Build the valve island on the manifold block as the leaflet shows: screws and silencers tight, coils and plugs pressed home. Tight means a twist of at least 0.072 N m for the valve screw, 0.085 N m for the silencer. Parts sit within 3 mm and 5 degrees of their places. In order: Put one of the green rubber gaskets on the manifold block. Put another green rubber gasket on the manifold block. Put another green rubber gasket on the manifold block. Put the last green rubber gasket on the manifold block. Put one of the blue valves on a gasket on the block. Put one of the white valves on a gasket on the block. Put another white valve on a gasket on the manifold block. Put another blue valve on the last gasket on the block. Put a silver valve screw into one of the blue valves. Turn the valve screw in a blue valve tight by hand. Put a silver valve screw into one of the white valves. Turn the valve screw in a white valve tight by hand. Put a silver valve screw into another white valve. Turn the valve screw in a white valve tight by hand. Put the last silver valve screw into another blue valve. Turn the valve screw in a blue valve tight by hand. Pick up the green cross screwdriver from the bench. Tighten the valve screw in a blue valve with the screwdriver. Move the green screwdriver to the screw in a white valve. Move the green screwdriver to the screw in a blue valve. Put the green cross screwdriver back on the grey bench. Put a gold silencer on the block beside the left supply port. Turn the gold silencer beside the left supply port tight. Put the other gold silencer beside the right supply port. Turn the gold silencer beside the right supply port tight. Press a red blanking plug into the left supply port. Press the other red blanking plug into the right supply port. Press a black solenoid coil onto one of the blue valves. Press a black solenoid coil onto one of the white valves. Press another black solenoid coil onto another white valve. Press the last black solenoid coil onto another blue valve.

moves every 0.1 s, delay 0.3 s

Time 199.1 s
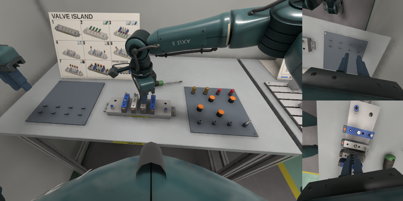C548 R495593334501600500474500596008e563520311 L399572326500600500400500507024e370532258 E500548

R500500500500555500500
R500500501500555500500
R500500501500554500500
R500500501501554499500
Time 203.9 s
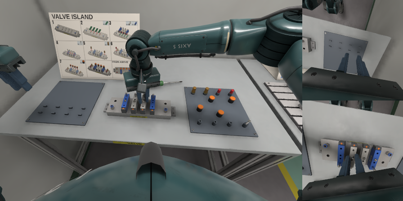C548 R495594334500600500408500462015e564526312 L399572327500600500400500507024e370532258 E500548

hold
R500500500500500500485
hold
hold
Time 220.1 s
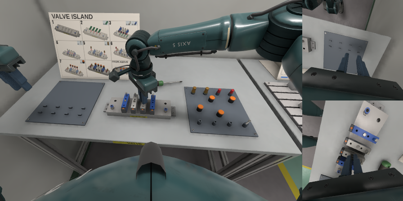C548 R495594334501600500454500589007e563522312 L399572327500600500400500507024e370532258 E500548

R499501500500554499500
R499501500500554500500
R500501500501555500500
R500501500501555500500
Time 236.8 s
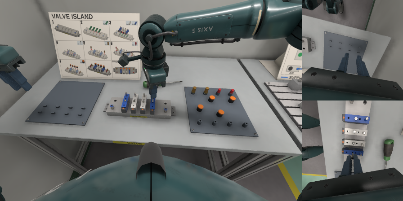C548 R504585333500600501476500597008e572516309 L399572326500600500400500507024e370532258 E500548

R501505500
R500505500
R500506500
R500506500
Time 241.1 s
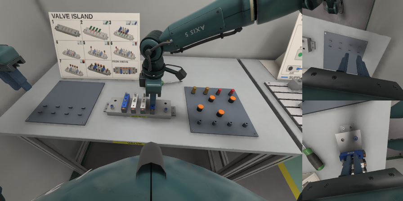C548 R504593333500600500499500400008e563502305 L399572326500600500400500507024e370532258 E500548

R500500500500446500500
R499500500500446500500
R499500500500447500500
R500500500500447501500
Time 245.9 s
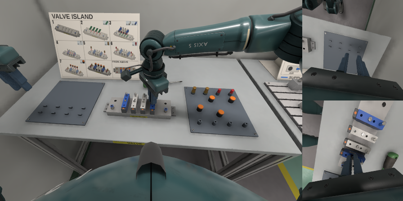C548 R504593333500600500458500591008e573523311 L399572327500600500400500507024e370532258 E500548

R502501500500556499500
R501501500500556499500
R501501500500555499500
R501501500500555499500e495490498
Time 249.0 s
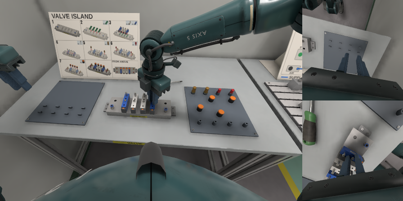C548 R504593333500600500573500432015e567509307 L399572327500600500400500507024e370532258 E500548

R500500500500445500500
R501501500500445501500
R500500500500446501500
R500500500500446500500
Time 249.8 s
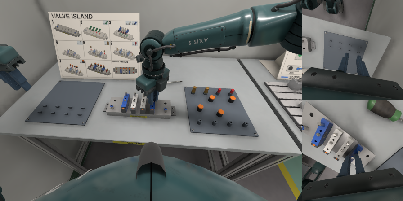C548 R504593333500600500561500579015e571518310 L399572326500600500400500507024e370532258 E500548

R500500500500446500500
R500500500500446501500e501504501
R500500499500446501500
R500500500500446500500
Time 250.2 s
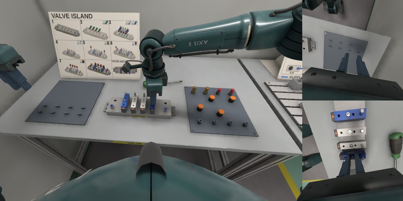C548 R504593333501600500483500599015e572521310 L399572326500600500400500507024e370532258 E500548

R500500500500445500500
R499500500500445500500
R500500500500445500500e501502500
R500500500500445500500
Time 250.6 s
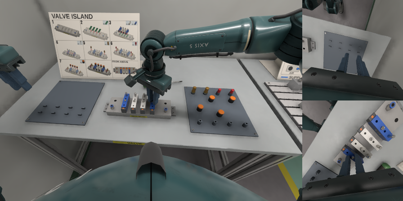C548 R504593333500600500416500555015e573524311 L399572327500600500400500507024e370532258 E500548

R500500500500445500500
R500501500500446501500
R500500500500449501500
R500500500500468500500
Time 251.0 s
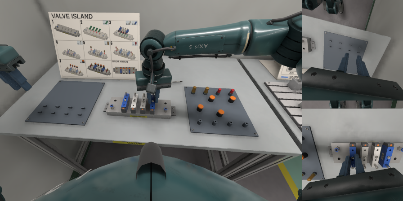C548 R504593333501600500403501474015e573526311 L399572326500600500400500507024e370532258 E500548

hold
hold
R500500500500500500485
hold
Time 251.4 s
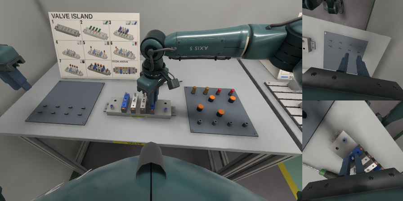C548 R504593333500600500441500419015e574528311 L399572326500600500400500507024e370532258 E500548

hold
hold
R500500500500504500500
R500500500500523500500
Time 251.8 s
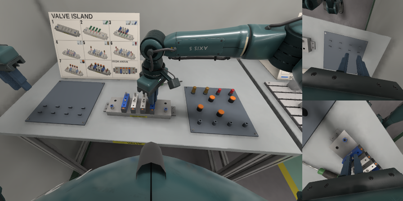C548 R504593333500600500442500418009e574528311 L399572326500600500400500507024e370532258 E500548

R500500500500544500500e500493499
R500500500500553499500
R500500500500554499500
R501500501500555500500
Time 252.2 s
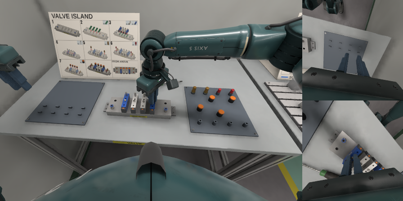C548 R504593333500600500431500428008e574528311 L399572326500600500400500507024e370532258 E500548

R501500501500555500500
R501500501500555499500
R501500500500555499500e498492499
R501500500500555499500
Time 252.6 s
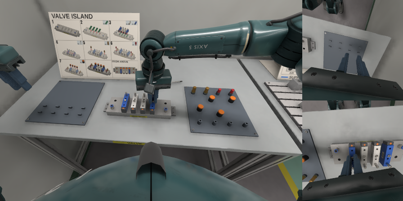C548 R504593333500600500400500501008e573526311 L399572327500600500400500507024e370532258 E500548

R501500500500554499500
R501500500500554499500
R501500500500555499500e496492499
R501500500500555499500
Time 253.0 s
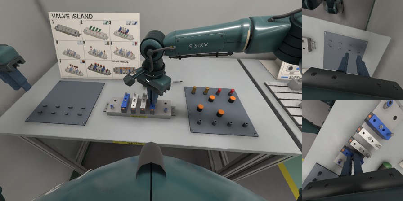C548 R504594333500600500433500575008e573523311 L399572327500600500400500507024e370532258 E500548

R501500500500554499500
R501500500500554500500
R501500500500555500500e497490498
R501500500500555499500
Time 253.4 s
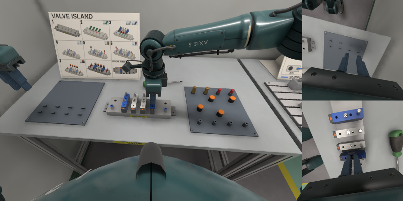C548 R504593333500600500509500600008e572520310 L399572326500600500400500507024e370532258 E500548

R501500500499555499500
R501500500499555499500
R501500500500554499500
R501500500500554499500
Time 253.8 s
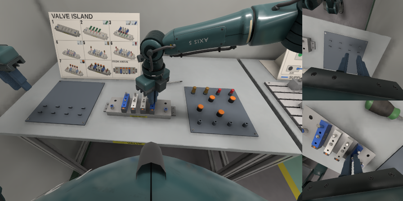C548 R504593333500600501580500561008e571517309 L399572327500600500400500507024e370532258 E500548

R501500500500555499500e494486496
R501500500500555499500
R501500500500554499500
R501500500500554499500
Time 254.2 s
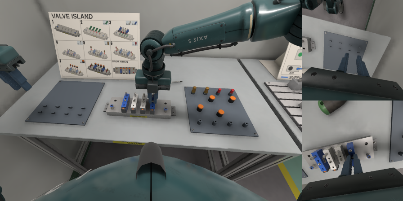C548 R504593333500600500598500483008e569513309 L399572327500600500400500507024e370532258 E500548

R501500500500555499500
R501500501500555499500
R501500501500550499500
R501500501500532500500
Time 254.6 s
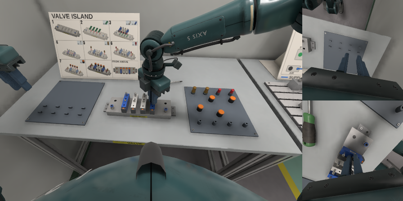C548 R504594333500600500554501416008e566508307 L399572327500600500400500507024e370532258 E500548

hold
hold
R501500501500500499500
hold
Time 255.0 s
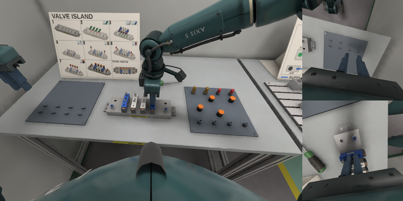C548 R504594333500600500488500401008e564504305 L399572327500600500400500507024e370532258 E500548

hold
R501500501500476500510
R501500501500453500507
R500500500500445500500
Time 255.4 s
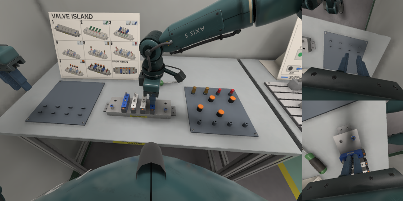C548 R504593333500600500486500401008e563504305 L399572327500600500400500507024e370532258 E500548

R499500500500445500500
R499500500500445501500
R500500500500445501500
R500500499500445500500e504508502
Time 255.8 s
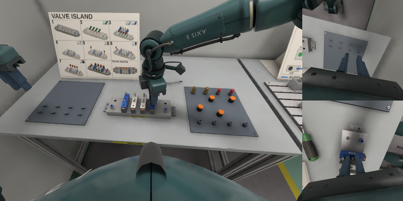C548 R504593333500600500540500409015e566507307 L399572326500600500400500507024e370532258 E500548

R500500499500446500500
R499500500500445500500
R500500501500445501500
R500500500500445501500
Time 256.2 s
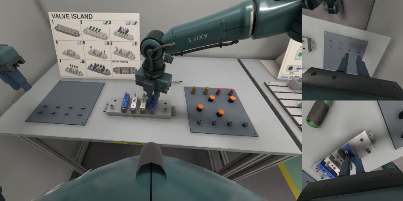C548 R504593333500600500595500468015e569512308 L399572326500600500400500507024e370532258 E500548

R500500500500445500500e502507502
R500500500500445500500
R500500500500446501500
R501501500500446500500
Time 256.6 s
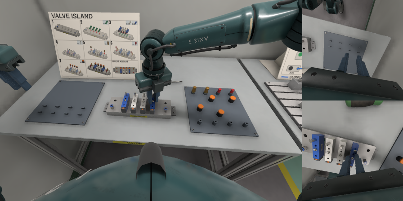C548 R504593333500600500588500548015e571517309 L399572326500600500400500507024e370532258 E500548

R500500500500445500500e501505501
R499500500500445501500
R500500500500446501500
R500500500500445500500
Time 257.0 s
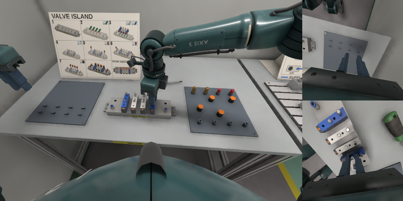C548 R504594333500600500523500597015e572521310 L399572326500600500400500507024e370532258 E500548

R500500500500445500500e500505501
R500500500500445500500
R500500500500446501500
R500500500500446501500
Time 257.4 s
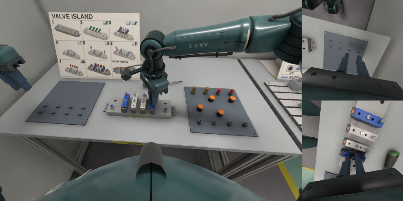C548 R504594333501600500444500583015e573523311 L399572326500600500400500507024e370532258 E500548

R500500500500445500500e501502500
R500500500500445500500
R499500500500446500500
R500500500500446500500
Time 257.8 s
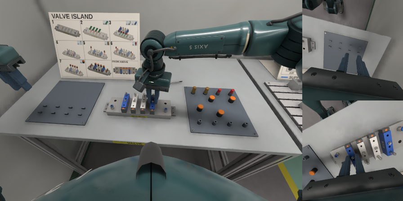C548 R504594333500600500401500515015e574526311 L399572326500600500400500507024e370532258 E500548

R500500500500449500500
R500500500500468500500
R500500500500489500500
hold
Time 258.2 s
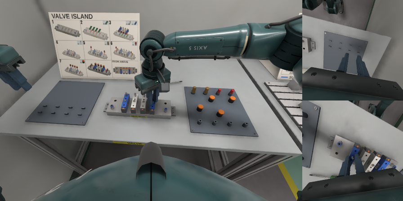C548 R504594333500600500422501437015e574528311 L399572326500600500400500507024e370532258 E500548

R500500500500500500485
hold
R500501500
R500501500
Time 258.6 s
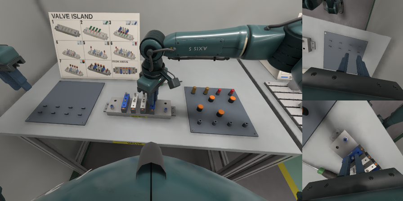C548 R504594333501600500443501418015e574529311 L399572326500600500400500507024e370532258 E500548

R500501500500504500500
R500501500500523500500e501495499
R500501500500543500500
R500501500500553500500
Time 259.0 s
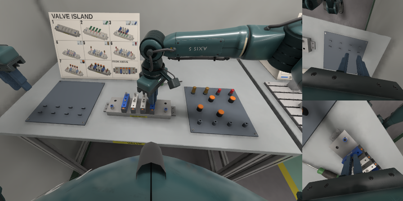C548 R504594333501600500443501418007e574529311 L399572327500600500400500507024e370532258 E500548

R500501500500554500500
R500501500500554500500
R500501500500555499500e499493499
R500501500500555499500
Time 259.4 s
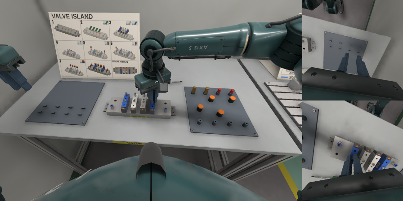C548 R504593333500600500409500459007e574527311 L399572327500600500400500507024e370532258 E500548

R500501500500554500500
R500501500500555500500
R500501500500555500500
R500501500500555500500e497492499
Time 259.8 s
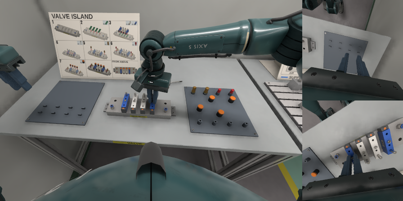C548 R504594333501600501408500539007e573525311 L399572327500600500400500507024e370532258 E500548

R500501500500554500500
R500501500500554500500
R500501500499554500500
R500501500499555500500
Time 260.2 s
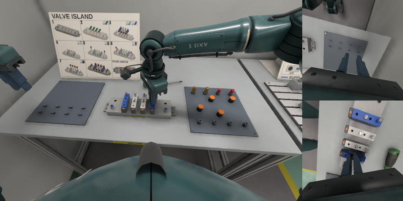C548 R504594333500600500467500594007e572522311 L399572327500600500400500507024e370532258 E500548

R500501500500555499500e496490498
R500501500500554499500
R500501500500555499500
R500501500500555500500
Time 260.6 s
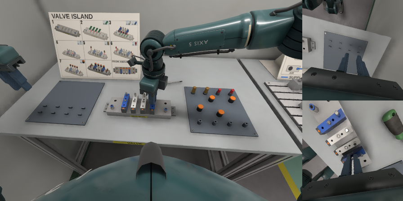C548 R504594333500600500547500588007e572520310 L399572327500600500400500507024e370532258 E500548

R500501500500554500500
R500501500500554499500
R500501500500555499500e494488497
R500501500500555500500
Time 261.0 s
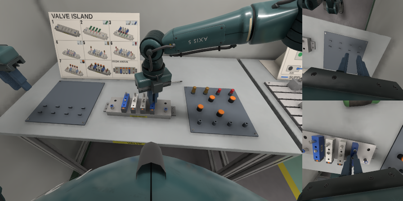C548 R504593333500600500597500525007e570516309 L399572327500600500400500507024e370532258 E500548

R500501500500555500500
R500501500500554500500
R501501500500554500500
R501501500500554500500
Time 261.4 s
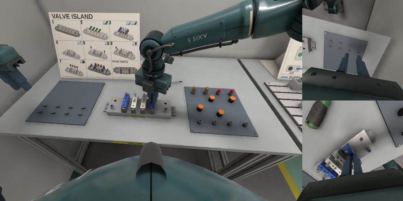C548 R504594333500600501584500445007e568511308 L399572327500600500400500507024e370532258 E500548

R501501500500551499500e490487495
R501501500500532499500
R501501500500511500500
hold
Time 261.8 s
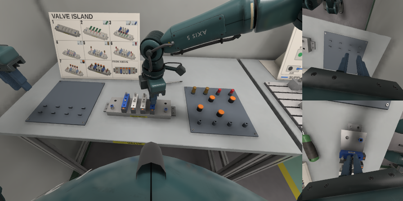C548 R504594333500600501517501402007e566507307 L399572327500600500400500507024e370532258 E500548

hold
R500500500500500500500
hold
hold
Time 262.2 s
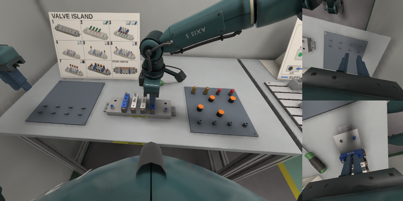C548 R504593333500600501488501401007e564504306 L399572327500600500400500507024e370532258 E500548

hold
R501501500500476499510
R501501500500453499508
R501501500499445500500
R500500501499446500500
R499500500500446500500
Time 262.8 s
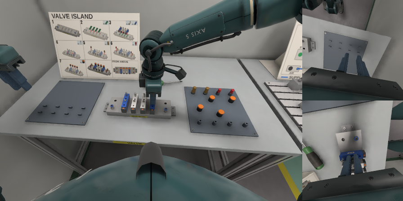C548 R504594333500600501512501401014e565505306 L399572327500600500400500507024e370532258 E500548

R499500500500445501500
R500500500500445501500
R500500500500446500500e504508502
R500500500500446500500
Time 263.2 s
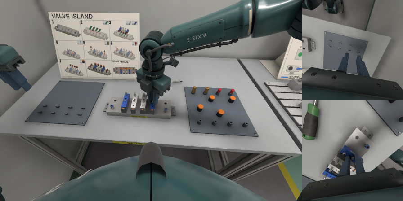C548 R504594333500600500581500442015e568511308 L399572326500600500400500507024e370532258 E500548

R500500500500445501500
R500500500500445501500
R500500500500445500500e502506501
R500500500500445500500
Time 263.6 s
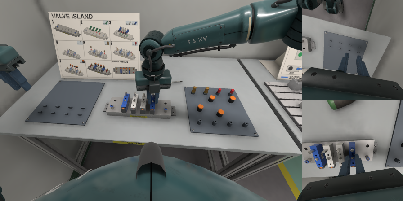C548 R504594333500600500598500520015e570515309 L399572327500600500400500507024e370532258 E500548

R500500500500445501500
R500500500500445501500
R500500500500446500500e501505501
R500500500500445500500
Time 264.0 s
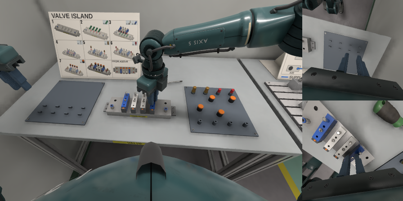C548 R504593333501600500551500586015e571519310 L399572326500600500400500507024e370532258 E500548

R499500500500445501500
R500500500500445501500
R500500500500445500500e500504501
R500500500500445500500
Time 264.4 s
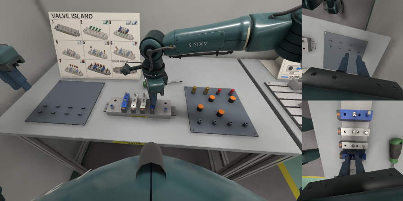C548 R504593333500600500471500596015e572522311 L399572327500600500400500507024e370532258 E500548

R500501500500446500500
R500501500500445500500
R500500500500445501500e501502500
R500500500500445501500
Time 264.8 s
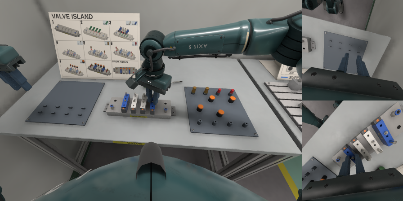C548 R504594333501600500410500543015e573525311 L399572327500600500400500507024e370532258 E500548

R500499500500446500500
R500500500500446500500
R500500500500449500500
R500500500500468500500
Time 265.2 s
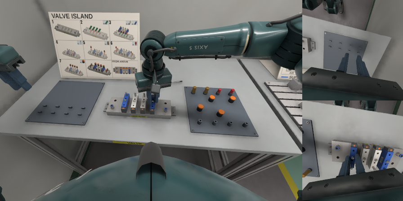C548 R504594333500600500407500462015e574526311 L399572326500600500400500507024e370532258 E500548

R500500500500489500500
hold
R500500500500500500485
hold
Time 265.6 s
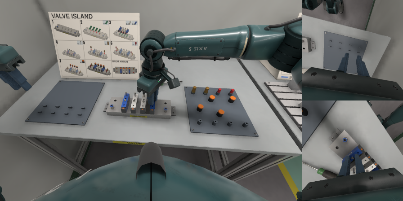C548 R504594333500600500444500417015e574529311 L399572327500600500400500507024e370532258 E500548

hold
hold
R500500500500504500500
R500500500500523500500
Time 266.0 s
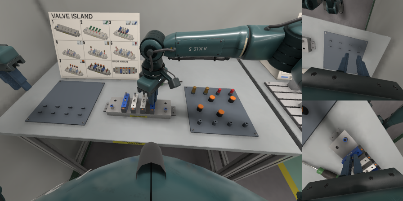C548 R504594333501600500444500417008e574529311 L399572327500600500400500507024e370532258 E500548

R500500500500543500500e500493499
R500500500500553500500
R500500500500555500500
R500500500500554500500
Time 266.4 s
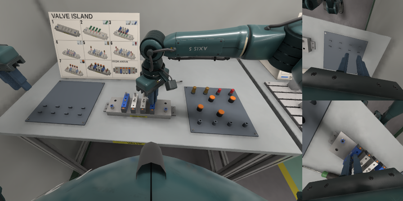C548 R504594333500600500426500433007e574528311 L399572326500600500400500507024e370532258 E500548

R500500500500554499500
R500500500500555499500
R500500500500555500500
R500500500500555500500e499493499
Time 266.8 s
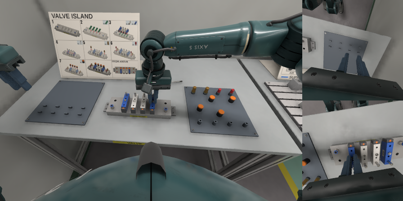C548 R504593333500600500400500508007e574526311 L399572326500600500400500507024e370532258 E500548

R500500500500555500500
R500500500500554499500
R500500500500554499500
R500500500500555500500e498493499
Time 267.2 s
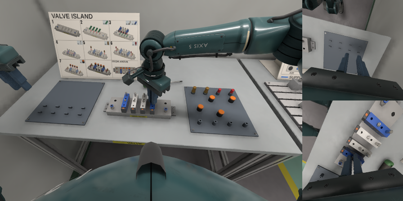C548 R504594333500600500439500579007e573524311 L399572327500600500400500507024e370532258 E500548

R500500500500555500500
R500500500500555500500
R500500500500554500500
R500500500500555500500e497490498
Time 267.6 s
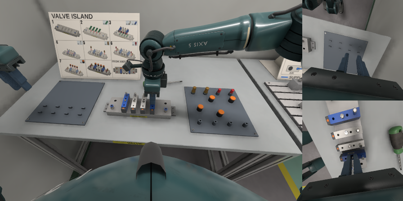C548 R504594333500600500517500599007e572521310 L399572327500600500400500507024e370532258 E500548

R500500500500555500500
R500500500500555500500
R500500500499554499500
R500500500499554500500
